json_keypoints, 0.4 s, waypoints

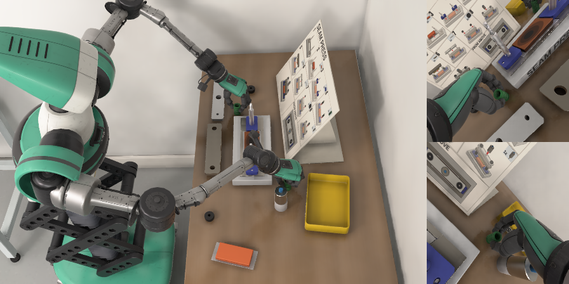R 699 -35 835, 0 0 -100, 97 26 0, 17, tips 15 28 124, 24 61 126, 6 60 126, -10 43 56, -22 42 51. L 530 295 833, 0 0 -100, -97 26 0, 17, tips 15 -29 124, 24 -62 126, 5 -61 125, -10 -42 56, -22 -42 51. Base. Camera 627 -962 2227, -10 61 -78, 99 5 -9
{"right": {"points": [699.6, -34.2, 954.7, 681.2, -39.4, 834.8, 717.4, -29.7, 834.7], "thumb": [15.4, 28.3, 124.1], "index": [23.5, 61.2, 125.6], "middle": [6.0, 60.3, 125.6], "ring": [-10.1, 42.7, 55.6], "little": [-21.9, 42.0, 50.9]}, "left": {"points": [529.1, 295.1, 953.4, 511.6, 299.7, 833.4, 547.4, 290.1, 833.5], "thumb": [14.7, -29.5, 124.0], "index": [24.0, -61.8, 125.5], "middle": [5.4, -61.3, 124.8], "ring": [-10.0, -42.2, 55.8], "little": [-22.0, -42.1, 50.6]}, "base": [0.0, 0.0, 0.000]}

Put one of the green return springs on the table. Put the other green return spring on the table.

{"right": {"points": [699.0, -33.7, 959.3, 677.3, -39.8, 839.5, 719.7, -28.4, 839.2], "thumb": [15.4, 24.8, 123.9], "index": [23.8, 65.2, 125.8], "middle": [5.9, 63.9, 125.4], "ring": [-10.2, 42.8, 55.5], "little": [-21.4, 41.8, 51.1]}, "left": {"points": [529.8, 294.6, 956.1, 508.9, 300.0, 836.1, 550.8, 288.8, 836.2], "thumb": [14.5, -26.0, 123.8], "index": [24.2, -65.5, 125.6], "middle": [5.4, -64.9, 124.8], "ring": [-10.5, -41.7, 56.5], "little": [-21.6, -42.1, 50.4]}, "base": [0.1, 0.1, 0.000]}
